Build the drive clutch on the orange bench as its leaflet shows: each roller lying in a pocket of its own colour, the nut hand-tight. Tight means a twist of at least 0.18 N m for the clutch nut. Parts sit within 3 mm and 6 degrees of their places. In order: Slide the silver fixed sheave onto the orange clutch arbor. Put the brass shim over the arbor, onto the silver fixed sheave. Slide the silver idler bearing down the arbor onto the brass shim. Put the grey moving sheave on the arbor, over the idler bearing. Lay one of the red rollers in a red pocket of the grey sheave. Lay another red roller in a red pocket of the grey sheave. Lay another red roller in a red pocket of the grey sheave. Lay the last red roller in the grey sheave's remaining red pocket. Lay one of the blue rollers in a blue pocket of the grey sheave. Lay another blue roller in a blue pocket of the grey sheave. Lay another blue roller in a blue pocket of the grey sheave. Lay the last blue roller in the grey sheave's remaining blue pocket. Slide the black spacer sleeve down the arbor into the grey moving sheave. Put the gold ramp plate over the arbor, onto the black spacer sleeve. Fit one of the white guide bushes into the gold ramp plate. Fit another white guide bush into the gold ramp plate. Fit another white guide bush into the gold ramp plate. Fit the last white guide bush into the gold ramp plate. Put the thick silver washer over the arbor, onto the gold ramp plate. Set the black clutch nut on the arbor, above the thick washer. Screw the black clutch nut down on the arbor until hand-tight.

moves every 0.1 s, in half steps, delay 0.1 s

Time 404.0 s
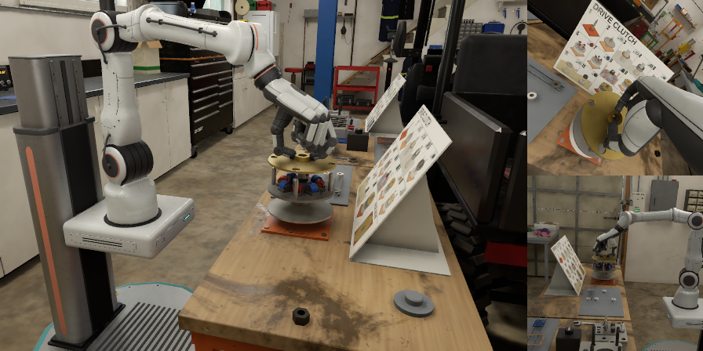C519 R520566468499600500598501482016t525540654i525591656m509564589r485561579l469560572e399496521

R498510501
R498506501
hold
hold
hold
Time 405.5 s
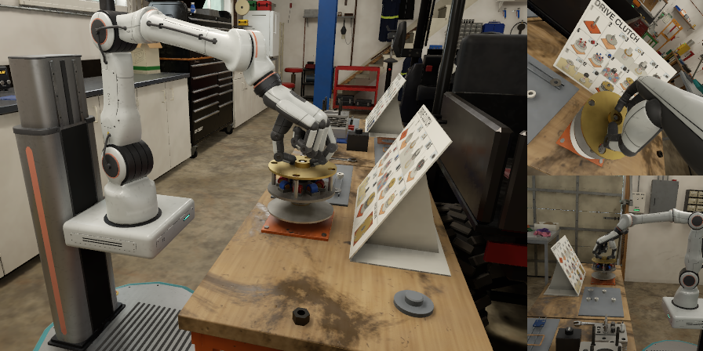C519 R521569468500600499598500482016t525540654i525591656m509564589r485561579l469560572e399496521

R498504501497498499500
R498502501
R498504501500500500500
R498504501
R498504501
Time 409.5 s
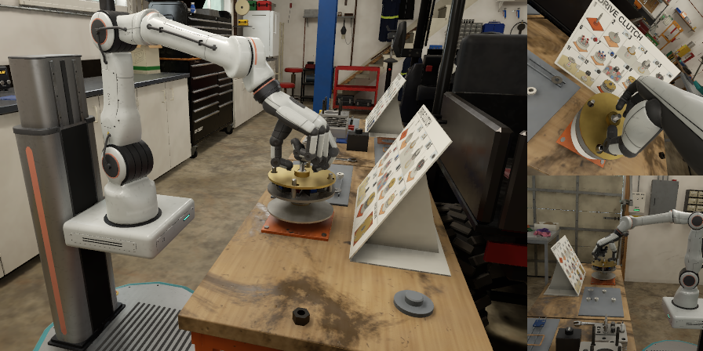C519 R520572468500600499599500484025t523534654i524598656m509562606r486557593l470556585e398496521

R500442500
R499452498
R499466498
R500482500
R498494501
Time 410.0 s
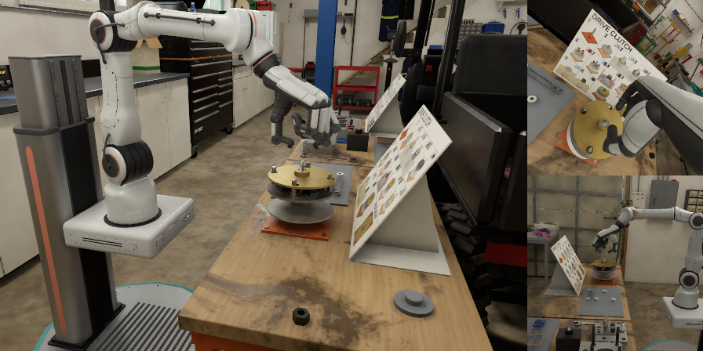C519 R520558468500600498599499483024t524534654i524598656m509562605r486557593l470556585e398496522

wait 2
Rt500500502i499502503
Rt501492511i498512513
Rt500476521i497530521
Rt502458519i499541516
Rt499463510i500533506
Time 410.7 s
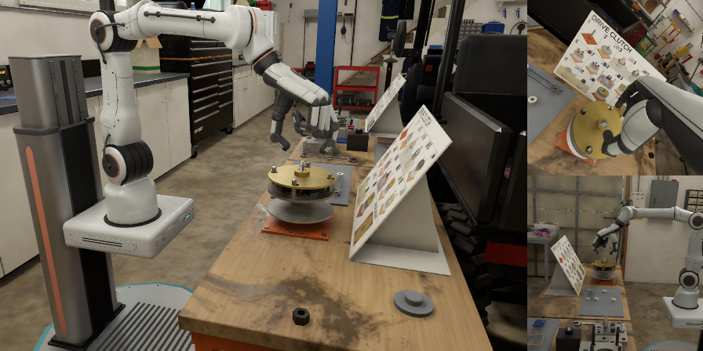C519 R520557468500600498599500483053t524518672i520622676m509562605r486557593l470556585e398496522

Rt497475500i501514500
Ri501506499
Rt498496499
hold
R501498511t500507501i500494501
R504500527t500513501i499489501
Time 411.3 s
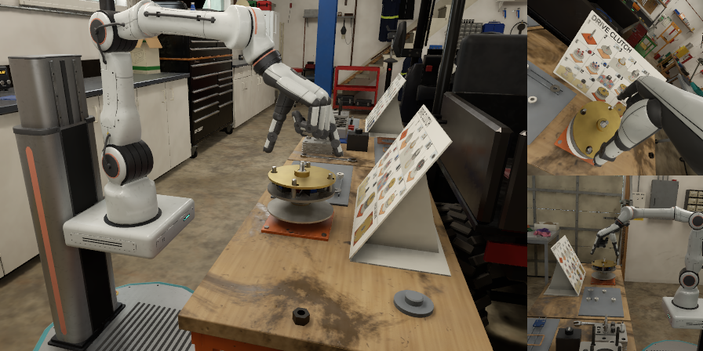C519 R520557468500600498599500483099t521484675i522647677m509562605r486557593l470556585e398496522

R508504551t500514501i499488500
R513506571500502500500i500492499
R515506585501502497500i500492499
R516506587i500488500
R516508587t500501498i500487500
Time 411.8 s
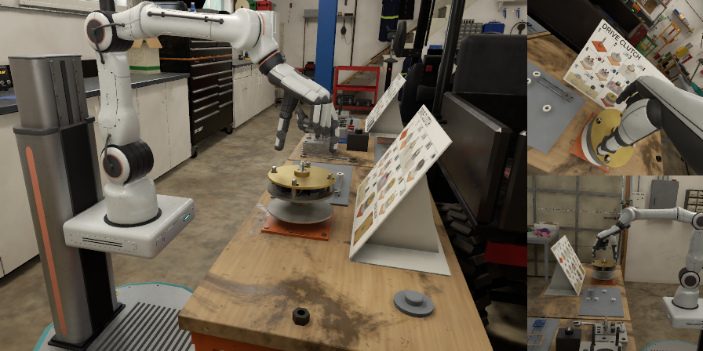C519 R524559483501600498598499482073t521502679i521631678m509562605r486557593l470556585e394496523

R517510585502502499500t500508499i500487500
R516518583t500512500i500487500
R515530575t500512500i500488500
R511544566502500499500t500512500i500488500
R508558560504502498500t500511500i500488500
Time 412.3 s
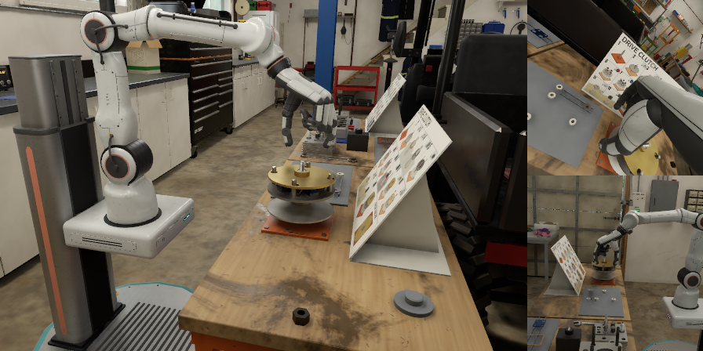C519 R528563506501600498598499481053t521512677i521609678m509562605r486557593l470556585e392496523

R508566556t500511500i500488500
R509568553501500497500t500511500i500490500
R507568543501500497500t500511500i500495500
R503566525t500511500i500496500
R501558511t500511500
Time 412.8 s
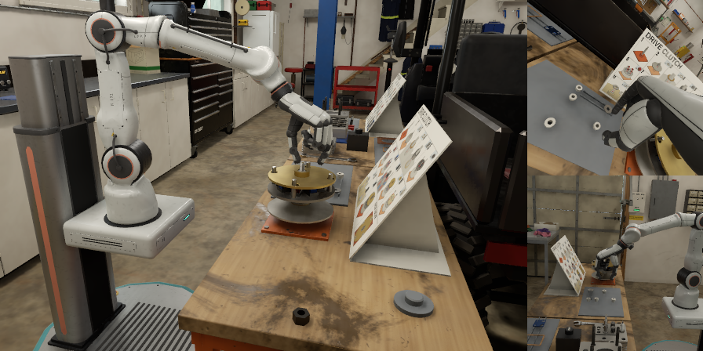C519 R531581521502600499598498480028t521529677i522594678m509561605r486557593l470556585e396496522

R499544503t500501499i500496499
R497526499t501507498i501489497m500500497r500500497l500500498
Rt500503500i499500500m500500501r500500501l500499500
Rt500505500i500497500m500501500r501500500l500500499
R499498498t501511498i501492498m500500497r500501497l500501497
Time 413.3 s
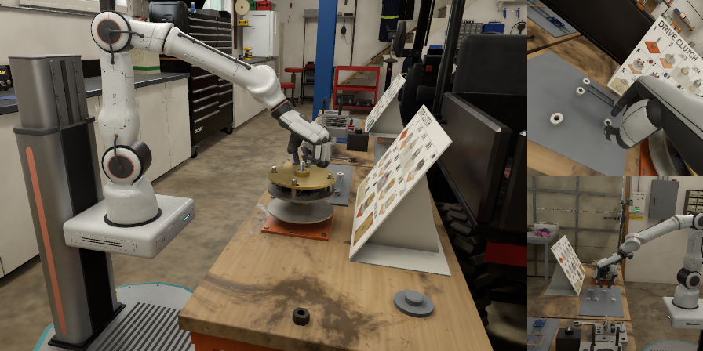C519 R531591523502600499598498480014t522538675i523587676m509561603r486557592l470556584e399496522

Rt500500501i500503501m500500501r500500501l500500501
Ri499506501m500500502
Rr500500503l500500502
R497500499t499497500i499504500l500500501
R499502498t500498500
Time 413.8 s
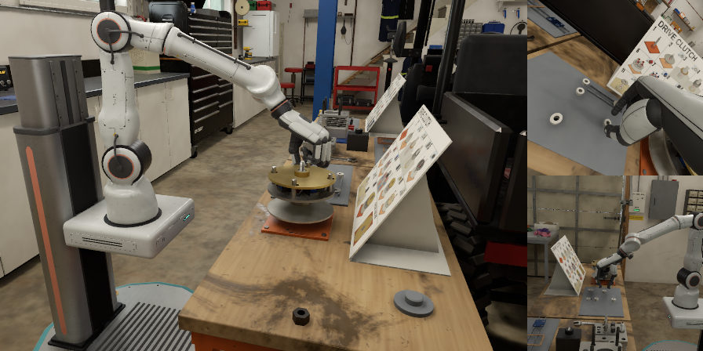C519 R531591523502600500598498480014t522541677i522591678m509562605r486557594l470555585e399496522

R499506498
R499510498
R499512498
R499512498
R499512498
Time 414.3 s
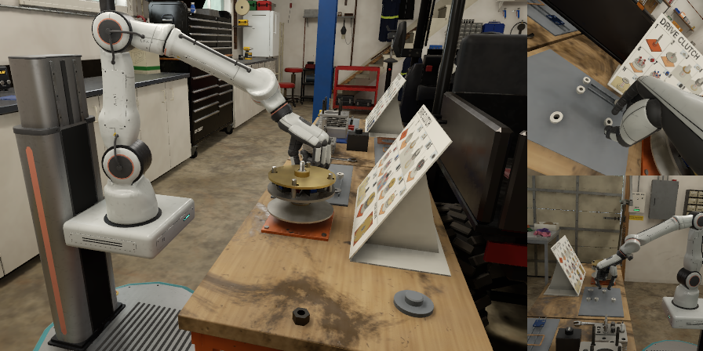C519 R531593522502600500598498480017t521539677i522592678m509562605r486558594l470555585e400496522

R499512498
R499512498
R497510499
R498508501
R498504501
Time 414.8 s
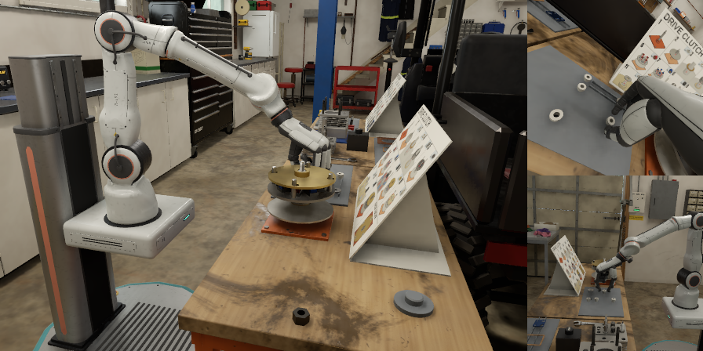C519 R531597522502600500598498480017t521539677i522592678m509562605r486558594l470555585e401496522

R499502498
R499500498
hold
hold
Rt500504500i500499500
Rt500506500i500496501
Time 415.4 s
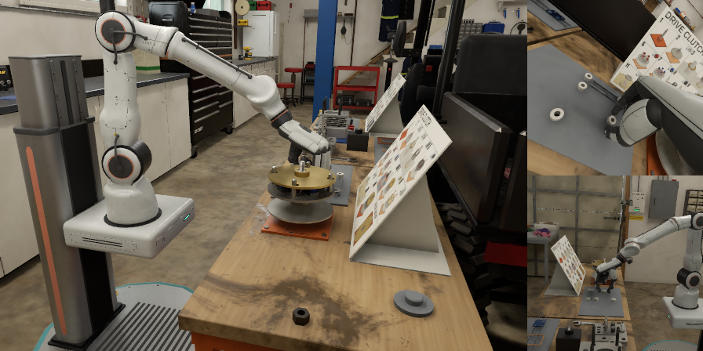C519 R531598522502600500598498480017t521539677i522592678m509562605r486558594l470555585e401496522

Rt500506500
Rt500505500i500495500
Rt500505500i501493500
Rt500505500i501493500
Rt500502499i500497499
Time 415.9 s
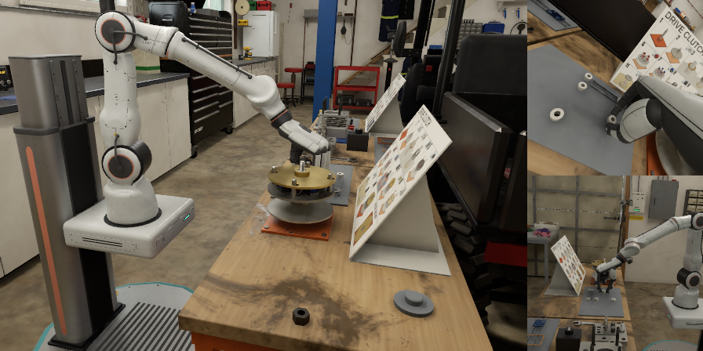C519 R531598522502600500598498480007t522546677i522587679m509562605r486558594l470555585e401496522

R497500499500502500500t500506498i500494497m500500498r500500498l500500498
Rt501510496i501491496m500499495r500500496l501500496
Rt501511497r500500496l501501496
R500498500t501511497i502491497m500500495r500500496l501501496
Rm500500495r500500496l501501496
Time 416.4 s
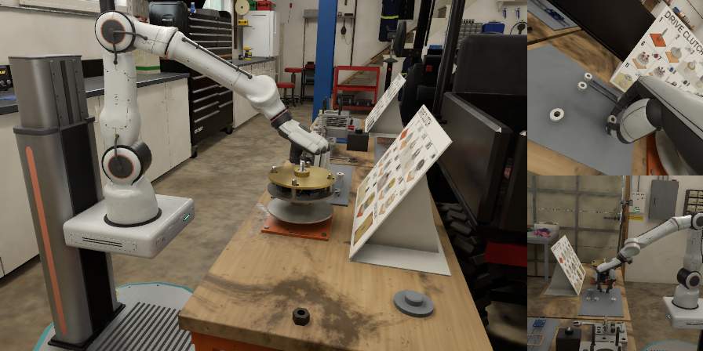C519 R531598522502600499598498479005t522547676i522585678m509562601r486558590l470556581e401496522

Rr500500496
R497494499m500500496r500501496l500501497
R497478499m500500496r500501496l500500497
R497458497m500500496r500501496l500501497
R491440486m500500496r500501496l500501497
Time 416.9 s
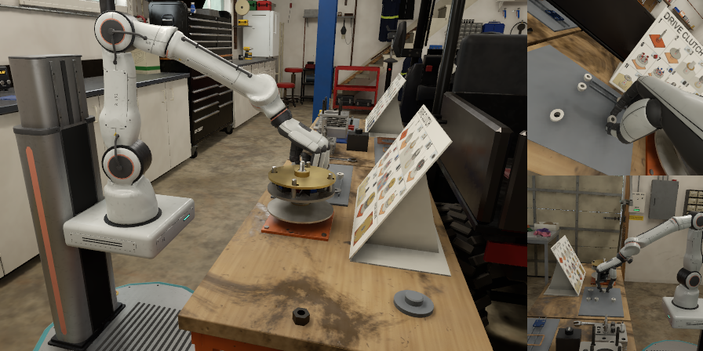C519 R531596522502600499598498479005t522547676i523586678m509562595r486558584l470557576e400496522

R480430472
R469426457501498502500m500501497r499502498l499501498
R460432448
R456438443502500504500
R455436441m500501499r500501499l500501500
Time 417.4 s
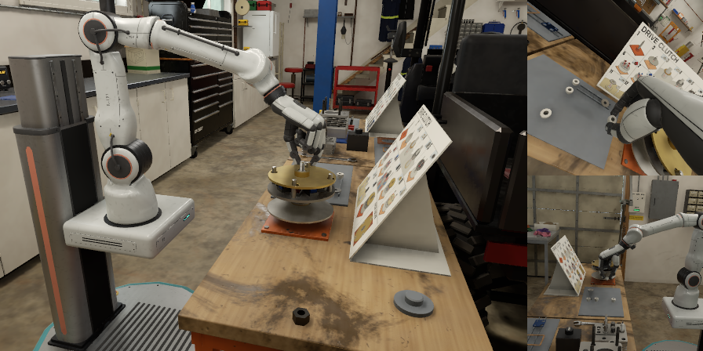C519 R525579514502600500598498480006t522547676i523586678m509563590r486560580l469559572e389496522

R458436442
R460440442
R460458433500500504500
R461478421
R464490413
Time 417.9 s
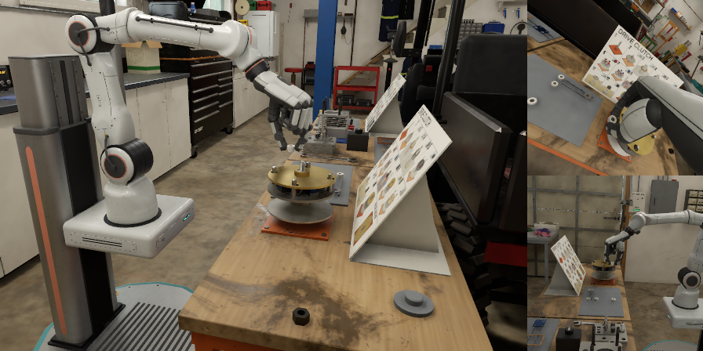C519 R514563498501600501598499480006t521547676i523586678m509564589r486561580l469560572e380497527

R465496410
R468500418
R475504432
R484512457
R492520482t502510498
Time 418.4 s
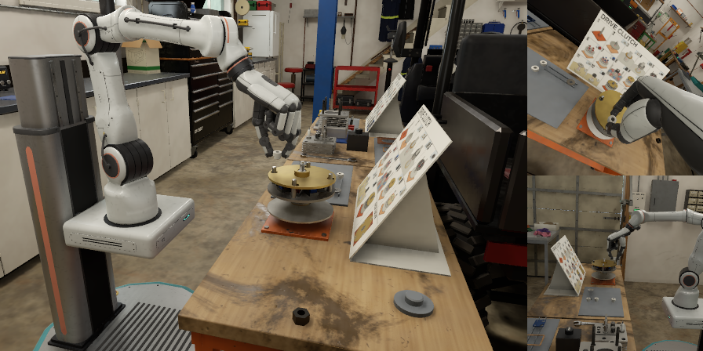C519 R505562476501600501598500480006t521547676i523586678m509564589r486561580l469560572e383497530

R496516495
hold
R500498500500500500500
hold
hold
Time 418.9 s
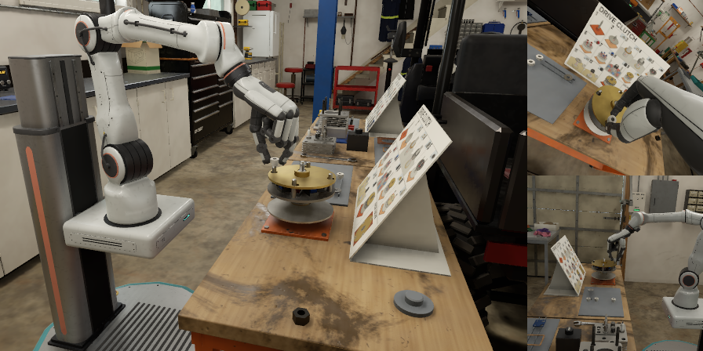C519 R504565474500600501598500480006t522547677i523586678m509564589r486561580l469560572e384497530

R498500501
hold
R500502500
R499502498
R499504498
R498504501
R500504500
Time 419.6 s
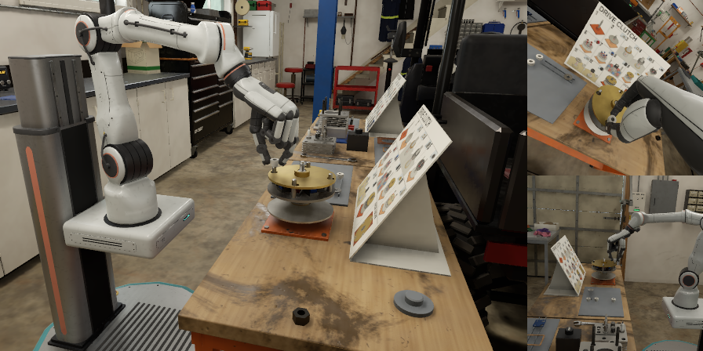C519 R504565474500600501598500480006t522547677i523586678m509564589r486561580l469560572e384497530

R500502500
R499504498
R500504500
R500506500
R499504498t502511497i500491498
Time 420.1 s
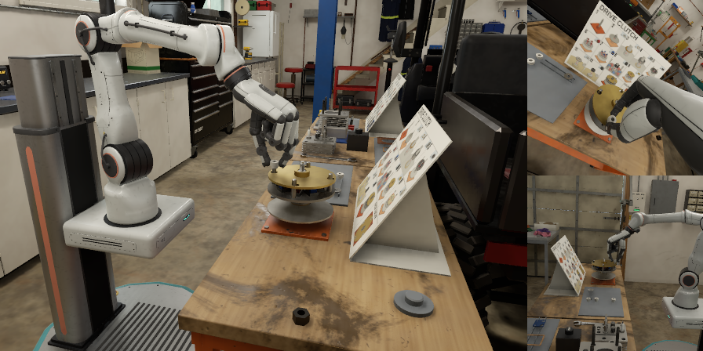C519 R504566474500600501598500480006t522547677i523586678m509564589r486561580l469560572e384497530

R499504498
R499504498
R498504496
hold
R499502498
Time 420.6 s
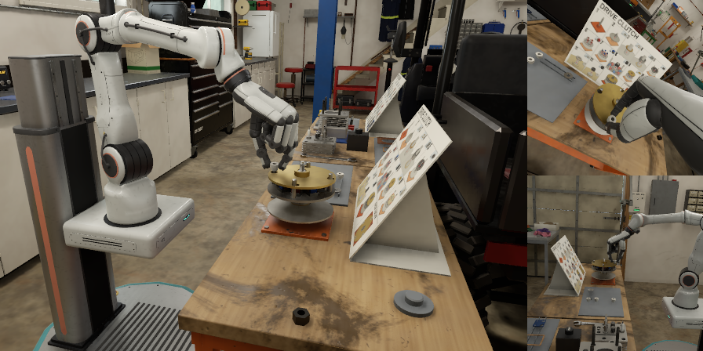C519 R504568473500600501598500480006t523548677i522586678m509564589r486561580l469560572e384497530

hold
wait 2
R499500498
R498500496
R498500496t499510497
hold
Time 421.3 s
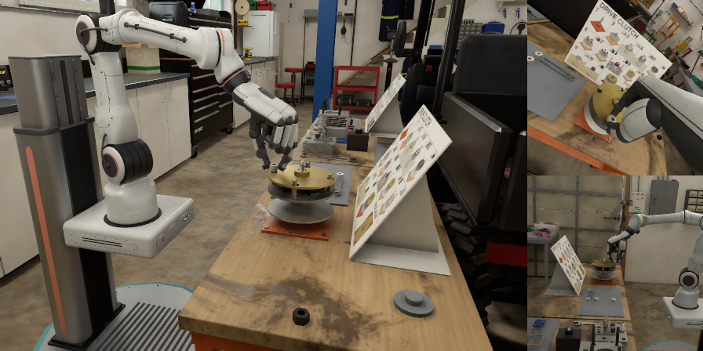C519 R504568473500600501598500480006t524548677i522586678m509564589r486561580l469560572e384497530

R499500498
hold
hold
hold
hold
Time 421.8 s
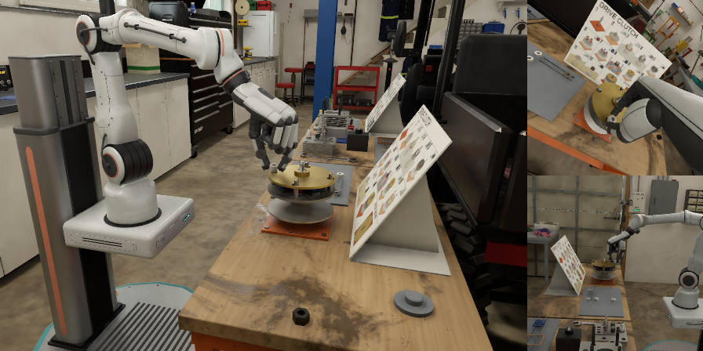C519 R504568472500600501598500480006t523548677i522586678m509564589r486561580l469560572e385497530

hold
hold
R501500502
hold
R499500503
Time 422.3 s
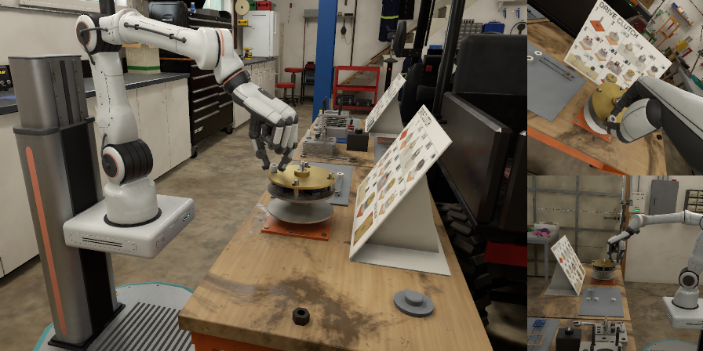C519 R504568473500600501598500480006t523548677i522586678m509564589r486561580l469560572e385497530

R499500503
R501502502
R500502500t500509497i502489497
R500502500
R500502500
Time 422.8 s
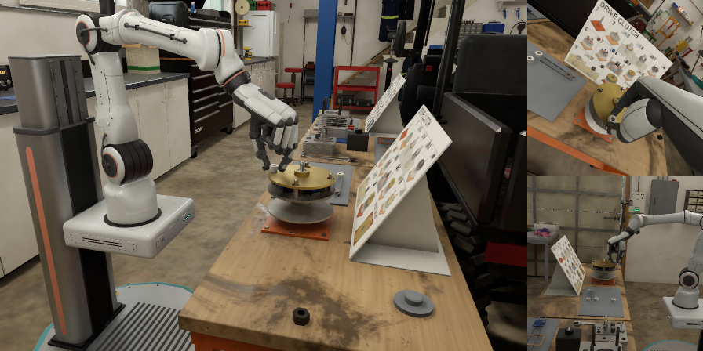C519 R504568473500600501598500480006t522548676i522586678m509564589r486561580l469560572e384497530

hold
hold
R497502499
hold
R500502500
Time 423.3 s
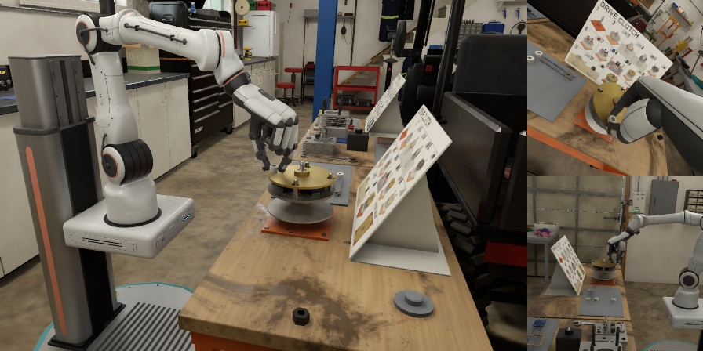C519 R504569473500600501598500480006t522548676i522586678m509564589r486561580l469560572e384497530

R500502500
hold
hold
hold
R500498500
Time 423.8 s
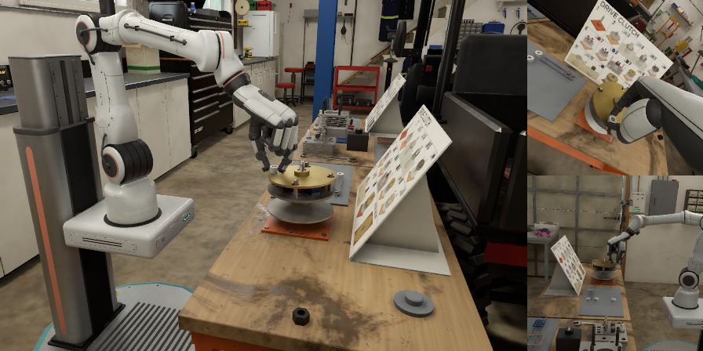C519 R504569473500600501598500480006t522548676i522586678m509564589r486561580l469560572e384497530

hold
R500498500
R498498501
R499498503
hold
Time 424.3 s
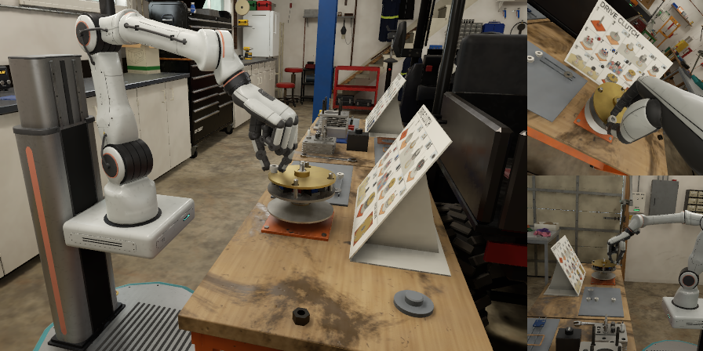C519 R504569473500600501598500480006t522548676i522586678m509564589r486561580l469560572e384497530

hold
R500498500t501506499i500493498
Rt501504499i500495498m500500502r500500501l501499501
Rm500499504r500499502l501499502
Rm500499504r500499503l501499503
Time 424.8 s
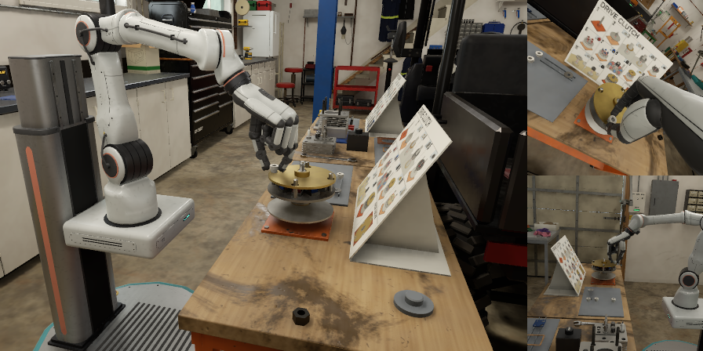C519 R504569473500600501598500480007t521547676i522586678m509564590r486561580l469559573e384497530

Ri501495499m500499504r500499503l501499503
hold
hold
hold
R500498500
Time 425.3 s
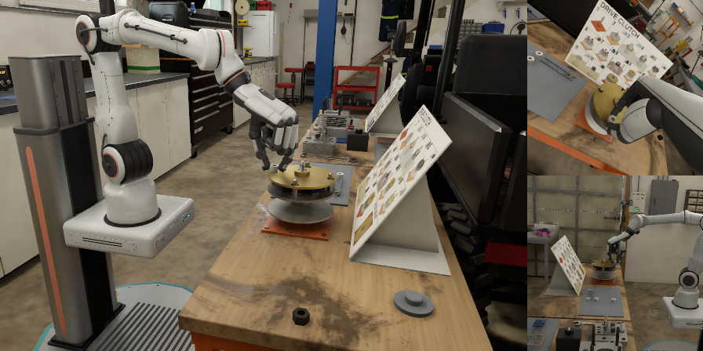C519 R504569473500600501598500480006t522547676i522586678m510562594r486560584l470558576e384497530

R500496500
hold
R498496501
hold
hold
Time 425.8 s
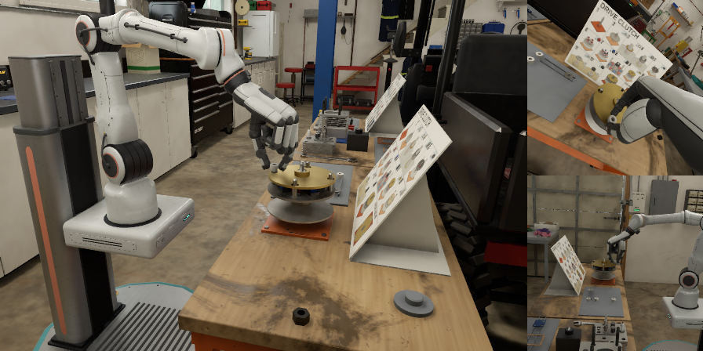C519 R504568474500600501598500480006t522547676i522586678m510562594r486560584l470558576e384497530

R500500500
R501500502
hold
hold
hold
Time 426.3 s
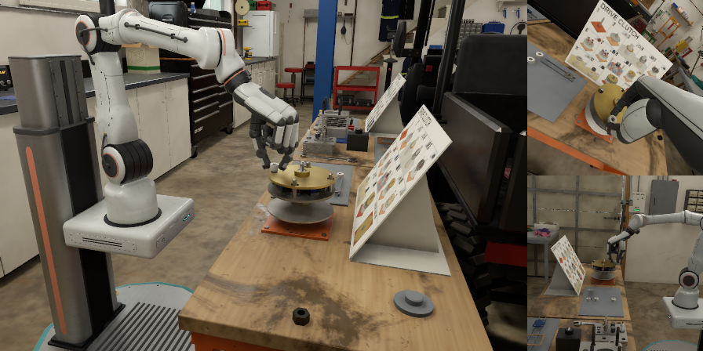C519 R504568474500600501598500480006t522547676i522586678m510562594r486560584l470558576e384497530

hold
hold
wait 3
R499500498
hold
R499500498
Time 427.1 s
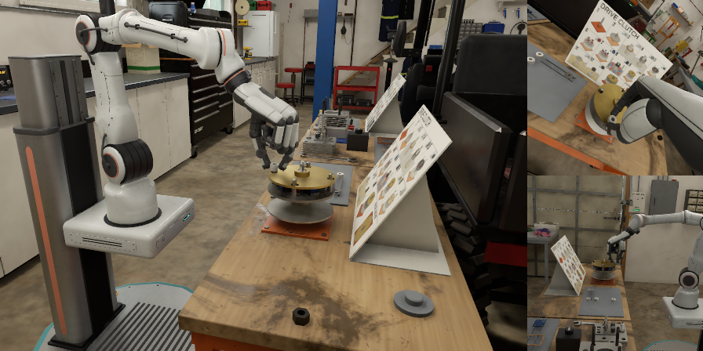C519 R504568474500600501598500480006t522547676i522586678m510562594r486560584l470558576e384497530

hold
hold
hold
hold
Rt501502500i500497500
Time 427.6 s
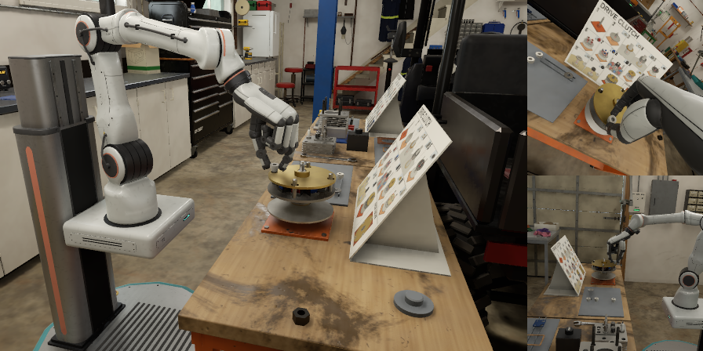C519 R504568474500600501598500480006t522547676i522586678m510562594r486560584l470558576e384497530

Rt501500500i500499500
Rt500499500i500501500
Rt500498500i500502500
Ri500503500
Rt500497500i500503500
